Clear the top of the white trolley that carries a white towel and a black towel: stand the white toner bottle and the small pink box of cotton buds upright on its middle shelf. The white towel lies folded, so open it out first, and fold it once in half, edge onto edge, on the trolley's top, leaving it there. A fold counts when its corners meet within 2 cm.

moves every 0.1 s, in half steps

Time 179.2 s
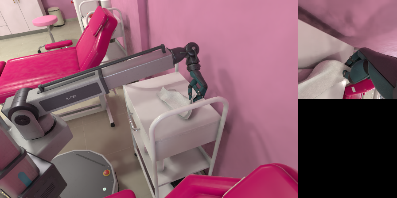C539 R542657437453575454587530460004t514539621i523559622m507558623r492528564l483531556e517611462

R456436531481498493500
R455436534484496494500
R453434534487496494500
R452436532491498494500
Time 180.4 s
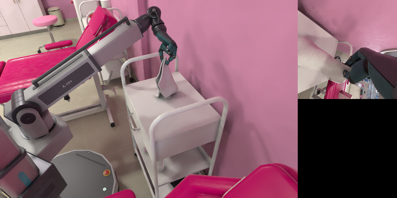C539 R510615457468571437592508462004t514540621i523559622m507559623r492528564l483531556e479582485

R437452532497494492500i499493498
R432464528498494494500
R428472526498494494500
R427482527497492492500
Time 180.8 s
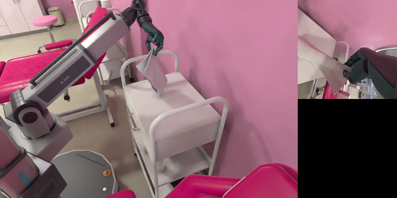C539 R496606463475572435594502467004t514540620i523559622m507559623r492528564l483531556e462577490

R427486524499490491500
R427490524500490493500
R429492523500490493500
R435494521501492494500
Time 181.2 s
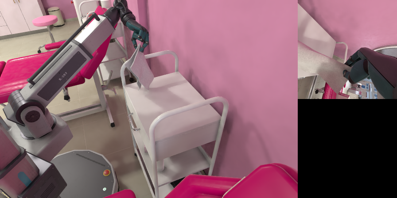C539 R481603468486573433597495475004t514540620i523559622m507559623r492528564l483531556e443576492

R441496520501492494500
R449498517501492494500
R455500515499494496500
R461502514501494497500
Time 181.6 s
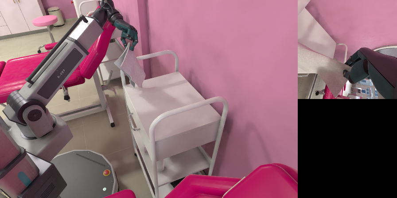C539 R469603471493573433598491481004t514540620i523559622m507559623r492528564l483531556e429577492

R469502511501494497500
R480502506
hold
hold
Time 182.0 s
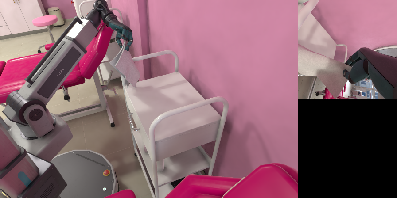C539 R464603473496574433598490483004t514540620i523559622m507559623r492528564l483531556e424578492

hold
hold
hold
R503500501
